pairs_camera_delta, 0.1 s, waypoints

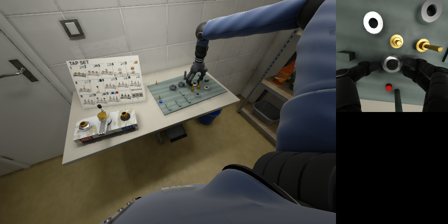R 215 -236 930, 1 64 77, -86 39 -32, 55, tips 0 -39 164, 15 38 165, -15 38 165. Base. Camera 591, 0 -64 -77

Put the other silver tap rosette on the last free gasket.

position x=+1 y=+5 z=+6 rotation rx=-0.3 ry=-0.3 rz=-0.3 grip=-1 thumb thumb_x=+0 thumb_y=+0 thumb_z=+0 index index_x=+0 index_y=+0 index_z=+1 middle middle_x=+0 middle_y=+0 middle_z=+0
